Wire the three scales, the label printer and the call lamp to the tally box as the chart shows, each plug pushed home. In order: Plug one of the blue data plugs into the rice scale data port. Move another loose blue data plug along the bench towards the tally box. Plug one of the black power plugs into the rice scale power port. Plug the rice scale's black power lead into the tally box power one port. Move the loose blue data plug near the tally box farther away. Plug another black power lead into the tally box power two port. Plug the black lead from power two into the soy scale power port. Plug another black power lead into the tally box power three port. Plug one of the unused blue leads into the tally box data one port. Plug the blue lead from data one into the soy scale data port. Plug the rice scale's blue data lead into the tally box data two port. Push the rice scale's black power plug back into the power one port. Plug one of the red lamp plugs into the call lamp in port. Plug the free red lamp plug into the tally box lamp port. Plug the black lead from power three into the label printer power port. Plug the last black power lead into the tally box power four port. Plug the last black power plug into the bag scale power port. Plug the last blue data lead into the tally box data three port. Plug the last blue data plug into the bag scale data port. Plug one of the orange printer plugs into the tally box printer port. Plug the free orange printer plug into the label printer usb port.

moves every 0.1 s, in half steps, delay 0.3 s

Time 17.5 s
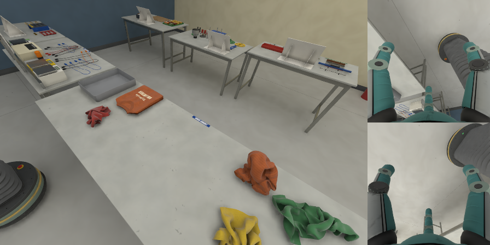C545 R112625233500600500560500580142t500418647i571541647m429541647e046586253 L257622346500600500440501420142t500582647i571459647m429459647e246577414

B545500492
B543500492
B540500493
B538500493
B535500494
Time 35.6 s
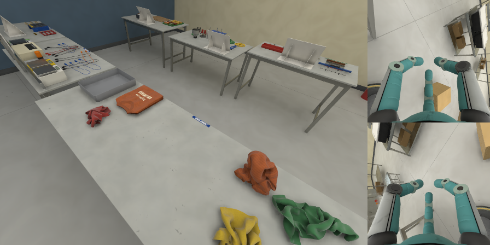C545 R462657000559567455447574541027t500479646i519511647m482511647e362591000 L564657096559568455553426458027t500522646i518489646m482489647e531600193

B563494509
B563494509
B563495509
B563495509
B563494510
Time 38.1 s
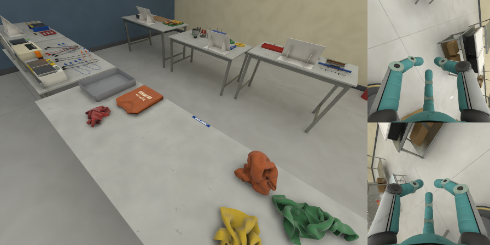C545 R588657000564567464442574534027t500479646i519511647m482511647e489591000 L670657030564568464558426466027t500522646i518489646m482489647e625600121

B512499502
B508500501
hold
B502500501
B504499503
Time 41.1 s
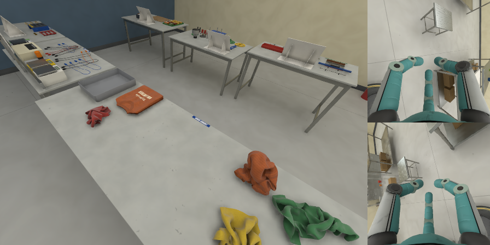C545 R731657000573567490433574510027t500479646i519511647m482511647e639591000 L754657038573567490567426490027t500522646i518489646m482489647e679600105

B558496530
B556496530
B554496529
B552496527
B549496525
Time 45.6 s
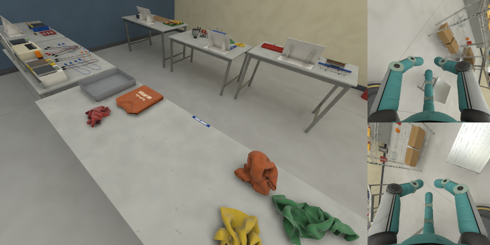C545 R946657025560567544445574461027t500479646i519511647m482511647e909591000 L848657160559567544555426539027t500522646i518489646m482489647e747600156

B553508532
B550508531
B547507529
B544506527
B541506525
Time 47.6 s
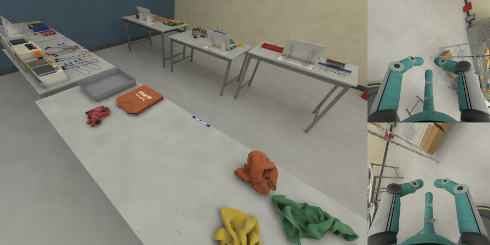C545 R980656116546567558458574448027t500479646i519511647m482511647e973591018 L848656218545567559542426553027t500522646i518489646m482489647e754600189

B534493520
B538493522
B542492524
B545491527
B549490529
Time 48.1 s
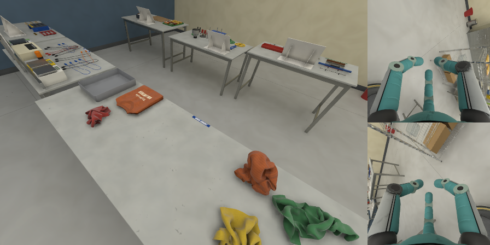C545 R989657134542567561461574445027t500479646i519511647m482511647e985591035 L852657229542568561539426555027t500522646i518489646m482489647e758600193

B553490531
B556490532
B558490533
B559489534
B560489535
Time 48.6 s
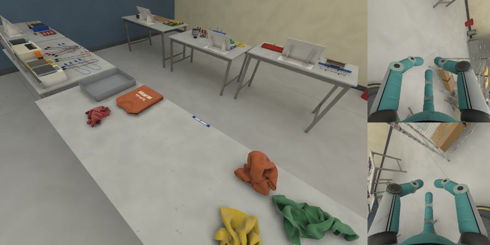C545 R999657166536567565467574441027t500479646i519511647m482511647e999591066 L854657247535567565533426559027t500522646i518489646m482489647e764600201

B561488536
B561488536
B561489536
B561489535
B559489534
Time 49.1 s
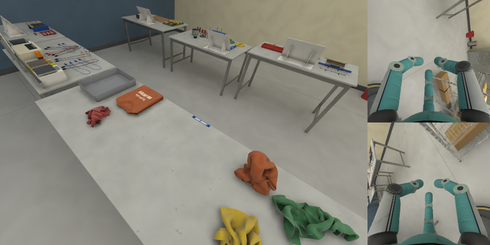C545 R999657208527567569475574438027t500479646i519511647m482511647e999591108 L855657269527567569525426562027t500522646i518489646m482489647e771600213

B557489533
B555490532
B553490531
B549491529
B546491527
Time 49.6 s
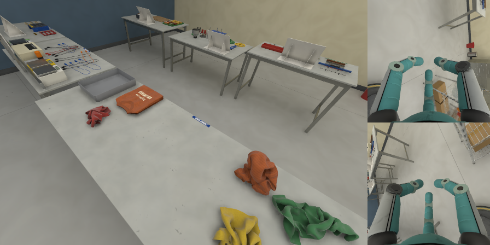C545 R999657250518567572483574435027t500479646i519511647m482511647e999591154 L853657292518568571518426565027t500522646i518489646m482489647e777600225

B542492524
B537493522
B532494519
B528494517
B523495514
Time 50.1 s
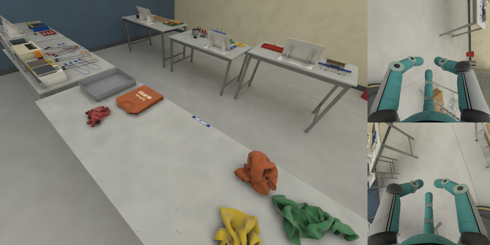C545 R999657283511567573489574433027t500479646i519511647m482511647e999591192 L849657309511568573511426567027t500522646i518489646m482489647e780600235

B518496511
B513497507
B507498504
hold
hold
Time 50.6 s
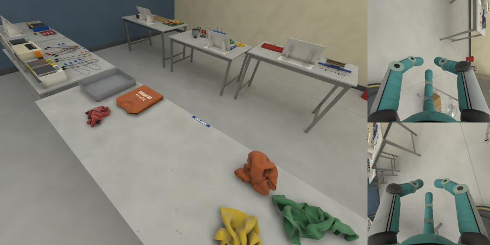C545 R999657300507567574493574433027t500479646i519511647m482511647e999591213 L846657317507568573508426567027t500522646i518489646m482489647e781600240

hold
hold
hold
hold
B505503499
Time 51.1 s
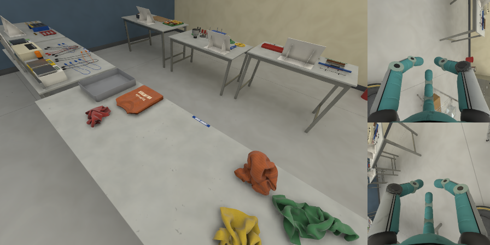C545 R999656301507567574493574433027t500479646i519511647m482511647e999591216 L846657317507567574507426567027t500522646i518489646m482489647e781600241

B513508498
B523514497
B533519496
B541524494
B548528493
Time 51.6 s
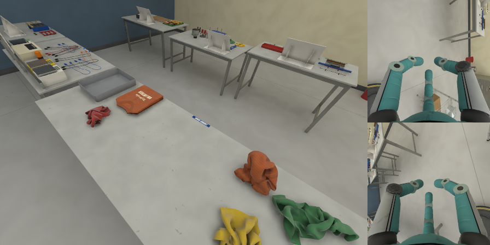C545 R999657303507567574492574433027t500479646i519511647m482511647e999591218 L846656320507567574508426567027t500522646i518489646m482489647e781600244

B552531493
L499496496 B554533493
B554532492
B552531493
B548528494
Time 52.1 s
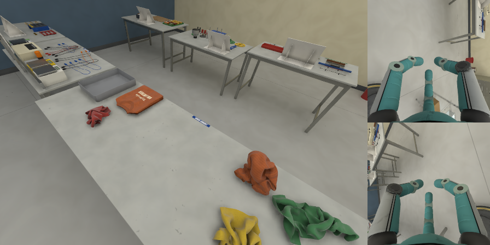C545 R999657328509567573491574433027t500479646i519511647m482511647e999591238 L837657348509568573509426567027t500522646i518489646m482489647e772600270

B542525494
B534520495
B525515496
B515509498
hold
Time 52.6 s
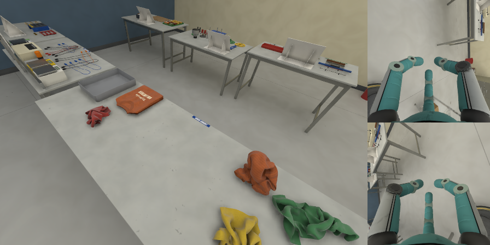C545 R993657352511567573490574433027t500479646i519511647m482511647e999591262 L828657376511568573510426567027t500522646i518489646m482489647e761600300

B503500501
B505500503
B510500504
B514501505
B519501507
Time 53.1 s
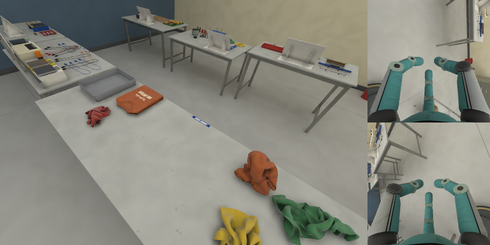C545 R991656356511567573489574434027t500479646i519511647m482511647e999592268 L827656381511567573511426566027t500522646i518489646m482489647e758600309

B523501509
R499496496 B526501510
B529502511
B532502512
B536502513
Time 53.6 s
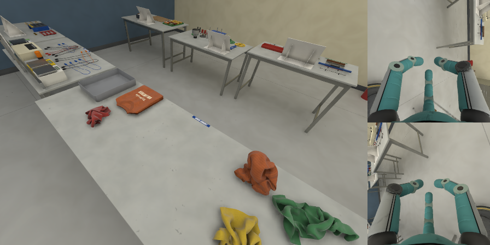C545 R989657369509567573491574433027t500479646i519511647m482511647e999591281 L824657390509568573509426567027t500522646i518489646m482489647e758600315

B539502515
B543502516
B546502517
B548503518
B550503519
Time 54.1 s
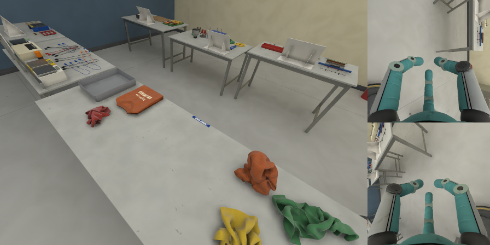C545 R985657391506567574494574433027t500479646i519511647m482511647e999591304 L819657404505567574506426567027t500522646i518489646m482489647e756600326

B552503520
B555503520
B556504521
B558504522
B559504522
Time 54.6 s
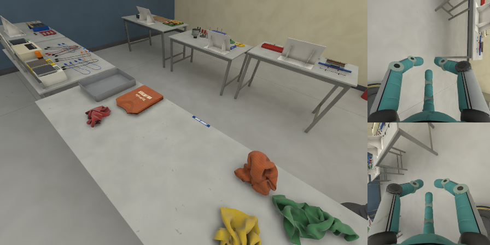C545 R977657423501567574499574433027t500479646i519511647m482511647e999591339 L810657425500567574501426567027t500522646i518489646m482489647e753600342

B561503522
B561503523
B562504524
B562504524
B562504523
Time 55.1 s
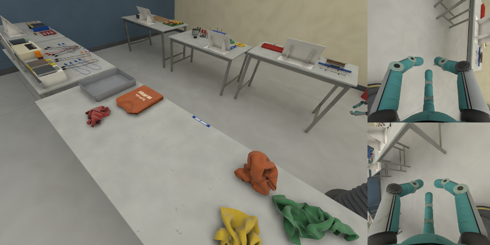C545 R965657461495567574504574433027t500479646i519511647m482511647e999591380 L799657449495567574496426567027t500522646i518489646m482489647e748600361

B562504523
B562504523
B561504523
B560504523
B559504522
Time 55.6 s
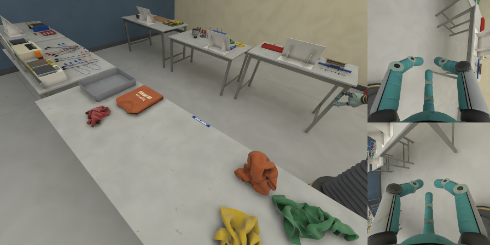C545 R949657499489567573510574433027t500479646i519511647m482511647e999591423 L784657473488567573490426567027t500522646i518489646m482489647e741600381

B557503521
B556503521
B554503521
B552503520
B549503518
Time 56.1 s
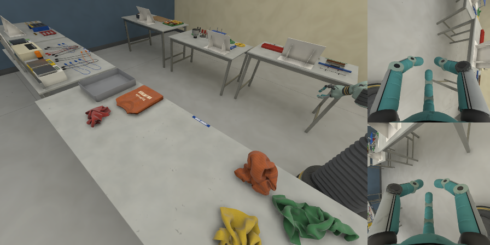C545 R930657533483567572515574434027t500479646i519511647m482511647e999591463 L768657495483568572485426566027t500522646i518489646m482489647e733600399

B547503517
B544503516
B541502516
B538502515
B535502513
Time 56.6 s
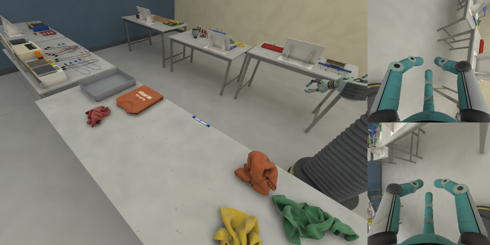C545 R913657561478567571520574436027t500479646i519511647m482511647e990591497 L753657512478568570480426565027t500522646i518489646m482489647e725600415

B532502511
B528501510
B524501510
B520501508
B517501506
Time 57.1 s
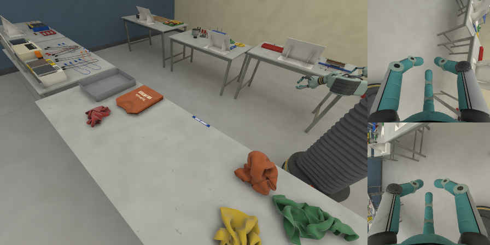C545 R899657581475567569523574437027t500479646i519511647m482511647e979591522 L742657523474568569477426564027t500522646i518489646m482489647e718600425

B513501505
B509501504
B505500502
hold
B502500500
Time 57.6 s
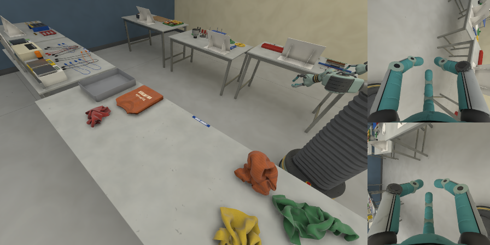C545 R891657590473567569524574437027t500479646i519511647m482511647e972591534 L736657529473568568476426563027t500522646i518489646m482489647e714600431

B504501501
B508501502
B511502502
B513502503
B516502504
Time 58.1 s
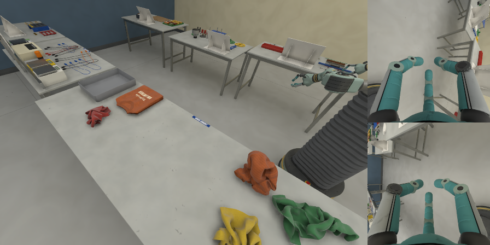C545 R890656591472567569524574438027t500479646i519511647m482511647e971591536 L736656529472567569476426563027t500522646i518489646m482489647e713600432

B519502505
B521503505
B523504505
B526504506
B529505507
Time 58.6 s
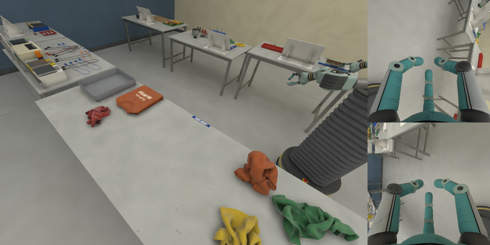C545 R884657599472567568525574438027t500479646i519511647m482511647e966591545 L730657535471567568475426563027t500522646i518489646m482489647e710600437

B531505507
B534505508
B536505508
B538506509
B540506509
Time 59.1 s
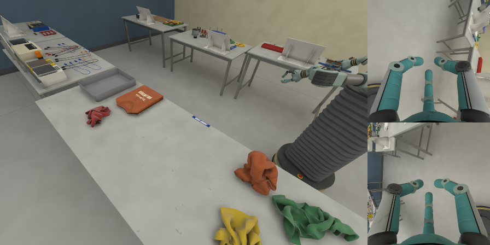C545 R873657612470567568527574438027t500479646i519511647m482511647e956591559 L720657545470567567473426562027t500522646i518489646m482489647e703600446

B543507510
B545507511
B547507511
B548507511
B550508512
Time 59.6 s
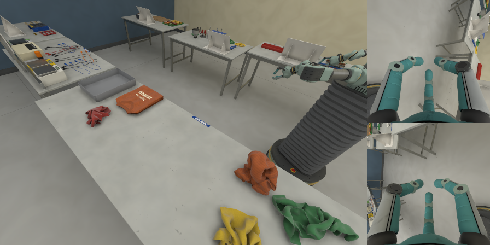C545 R857657631468567567529574439027t500479646i519511647m482511647e942591580 L707657558467567566471426561027t500522646i518489646m482489647e692600458

B552508512
B554508512
B555509513
B556509514
B557509514
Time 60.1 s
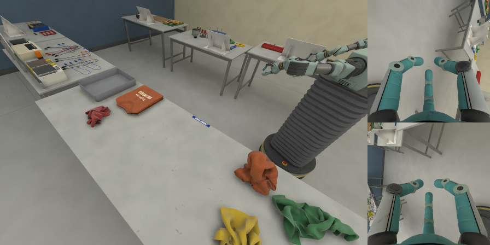C545 R835657653465567565531574441027t500479646i519511647m482511647e923591605 L688657574465567565469426560027t500522646i518489646m482489647e679600473

B559509513
B560510514
B561510514
B561510515
B562510514
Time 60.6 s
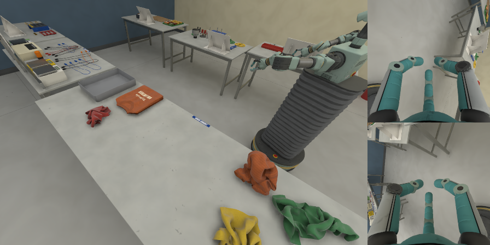C545 R809657677462567563534574442027t500479646i519511647m482511647e900591634 L666657591462567563466426558027t500522646i518489646m482489647e662600490

B563510515
B564510515
B564510515
B564510515
B564510515
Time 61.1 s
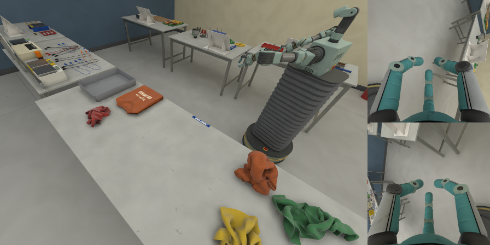C545 R780657702458567561537574444027t500479646i519511647m482511647e873591663 L642657609458567561463426556027t500522646i518489646m482489647e643600507

B564510515
B564510515
B564510515
B563510515
B563510515
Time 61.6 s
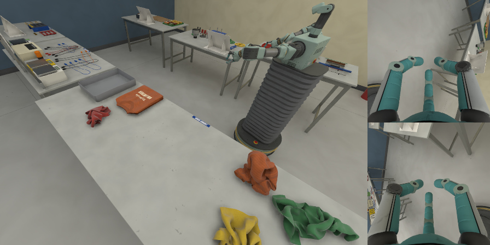C545 R748657727455567559540574446027t500479646i519511647m482511647e843591692 L615657626455567559460426554027t500522646i518489646m482489647e622600524

B562510514
B562510514
B561510514
B560509514
B559509514
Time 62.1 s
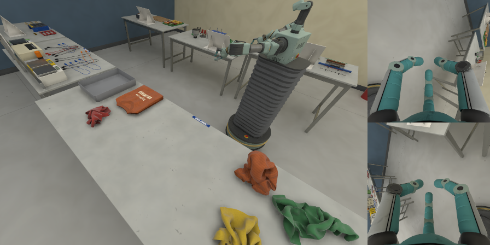C545 R716657749452567556543574448027t500479646i519511647m482511647e812591720 L589657641452568556457426552027t500522646i518489646m482489647e601600540

B558509514
B556509513
B555509513
B554509513
B552508512
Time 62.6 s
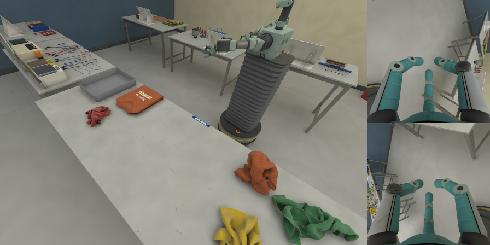C545 R684657768449567554546574451027t500479646i519511647m482511647e782591744 L563657654449568554454426550027t500522646i518489646m482489647e580600553

B550508511
B548507511
B547507511
B545507511
B543507510
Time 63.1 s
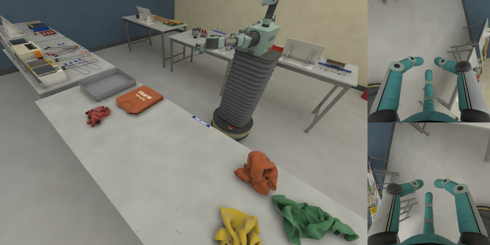C545 R656657783447567552548574453027t500479646i519511647m482511647e754591764 L539657664447568551452426548027t500522646i518489646m482489647e561600565

B541506510
B538506509
B536506508
B534505508
B532504508
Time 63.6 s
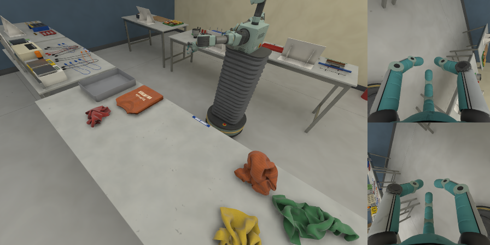C545 R631657795445567550550574455027t500479646i519511647m482511647e730591780 L520657671445568549450426546027t500522646i518489646m482489647e544600573

B529504507
B526504506
B524504505
B522504505
B519503504
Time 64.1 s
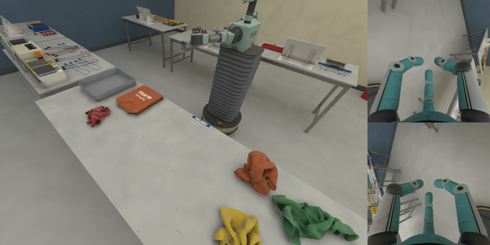C545 R613657804444567548551574456027t500479646i519511647m482511647e712591791 L505657677444568548449426544027t500522646i518489646m482489647e532600580

B516502504
B513502503
B510502503
B508501502
B505500501
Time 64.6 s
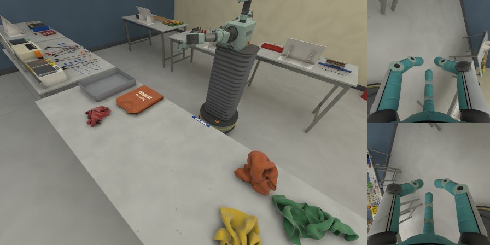C545 R602657808443567547552574457027t500479646i519511647m482511647e700591798 L496657680443568547448426544027t500522646i518489646m482489647e524600583

B503500500
B502500501
B505499502
B509497504
B513496506
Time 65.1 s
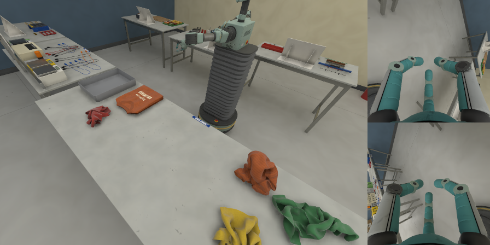C545 R599657810443567547552574457027t500479646i519511647m482511647e696591800 L493657681443567547448426543027t500522646i518489646m482489647e521600584

B517494508
B522493509
B526492511
B529491512
B533490514
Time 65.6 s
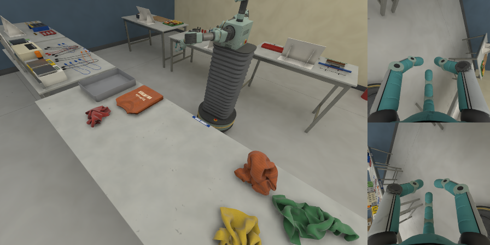C545 R593657814442567546553574458027t500479646i519511647m482511647e690591806 L490657683442567546447426542027t500522646i518489646m482489647e519600587

B537489516
B540487517
B543486518
B546486520
B549485521
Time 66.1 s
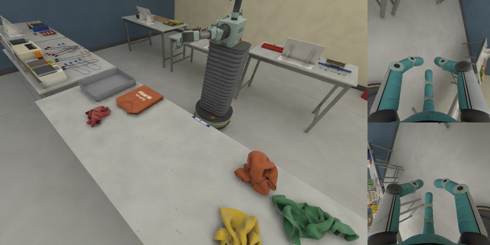C545 R576657826440567543555574461027t500479646i519511647m482511647e675591822 L479657690440567543445426539027t500522646i518489646m482489647e514600595

B552484522
B555484523
B556484524
B558483525
B560482525
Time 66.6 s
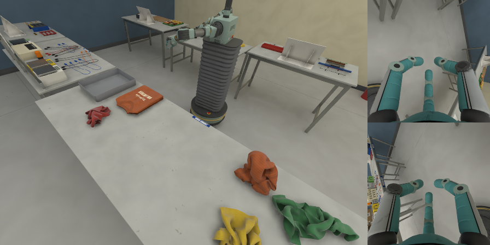C545 R549657842437567538557574465027t500479646i519511647m482511647e649591845 L463657699437567538443426535027t500522646i518489646m482489647e505600607

B561481526
B562481526
B563481527
B563481527
B563481527
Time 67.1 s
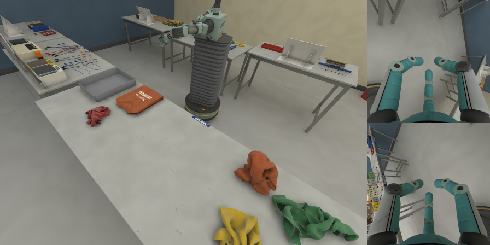C545 R514657859433567532560574470027t500479646i519511647m482511647e614591870 L442657709433567532440426530027t500522646i518489646m482489647e493600621

B563482526
B562482526
B562482526
B561482526
B560482526
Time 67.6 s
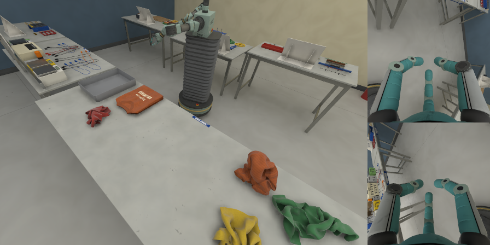C545 R476657874431567526563574476027t500479646i519511647m482511647e575591895 L419657718431567525437426524027t500522646i518489646m482489647e478600634

B558482525
B556483524
B553484523
B551485522
B549485521
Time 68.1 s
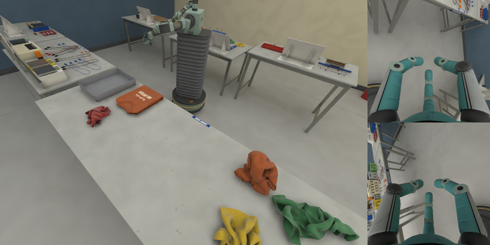C545 R439657884429567519565574482027t500479646i519511647m482511647e535591914 L396657723429568519435426518027t500522646i518489646m482489647e463600646

B547486519
B543487518
B540488517
B536488516
B533489514
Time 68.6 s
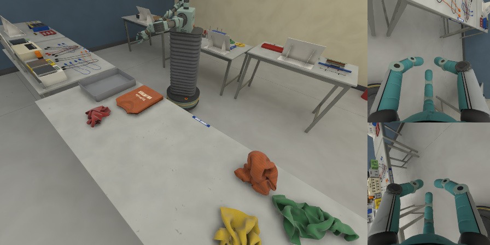C545 R408657890427567514566574487027t500479646i519511647m482511647e500591927 L377657726427567513434426513027t500522646i518489646m482489647e449600654

B529491512
B525492511
B521493509
B517495507
B513496505
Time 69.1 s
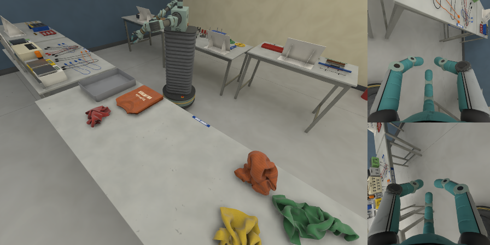C545 R386657893427567510567574491027t500479646i519511647m482511647e475591935 L364657728427568509433426510027t500522646i518489646m482489647e439600660

B509497504
hold
hold
hold
hold
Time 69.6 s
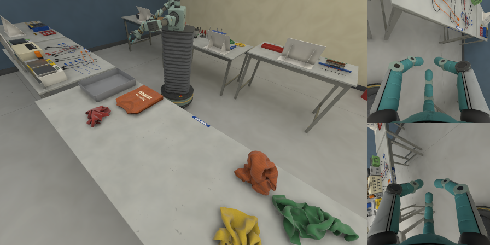C545 R377657893427567508567574492027t500479646i519511647m482511647e464591938 L358657728427568508433426508027t500522646i518489646m482489647e434600662

hold
hold
hold
B503501500
B507502500
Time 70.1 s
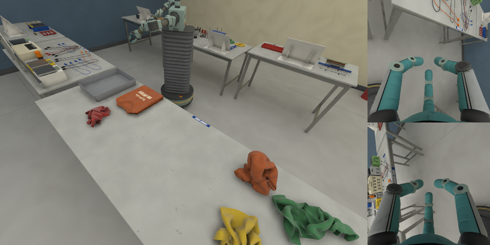C545 R377657893426567508567574492027t500479646i519511647m482511647e463591938 L359657728427567508433426508027t500522646i518489646m482489647e434600662

B512504500
B517505501
B522507501
B526508501
B531510501
